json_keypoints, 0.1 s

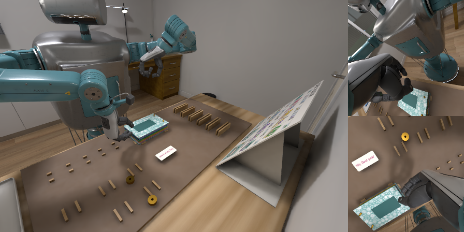R 489 -45 880, -26 78 -57, 11 -56 -82, 13, tips 15 33 125, 21 61 125, 4 61 125. L 391 137 1012, 0 0 -100, 70 71 0, 2, tips 18 -35 106, 18 -59 108, 6 -44 74. Base. Camera 932 -276 1230, -59 62 -52, 71 70 4
{"right": {"points": [519.8, -138.4, 948.4, 487.2, -35.7, 893.1, 490.9, -54.1, 866.4], "thumb": [15.4, 33.1, 124.6], "index": [21.1, 60.6, 125.3], "middle": [4.3, 60.9, 125.1]}, "left": {"points": [390.8, 137.3, 1132.0, 398.7, 145.1, 1012.0, 383.4, 129.5, 1011.9], "thumb": [17.7, -34.7, 105.9], "index": [18.3, -59.5, 107.7], "middle": [6.4, -43.6, 74.1]}, "base": [0.0, 0.0, 0.000]}

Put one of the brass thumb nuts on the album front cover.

{"right": {"points": [519.8, -146.5, 979.5, 486.9, -43.9, 924.1, 490.7, -62.4, 897.3], "thumb": [15.3, 33.2, 124.6], "index": [21.1, 61.3, 125.2], "middle": [4.3, 60.7, 125.0]}, "left": {"points": [390.6, 137.7, 1132.0, 398.6, 145.4, 1012.0, 383.3, 129.8, 1012.0], "thumb": [17.6, -34.6, 105.9], "index": [18.2, -59.7, 107.8], "middle": [5.8, -43.6, 74.4]}, "base": [-0.2, 0.0, 0.000]}
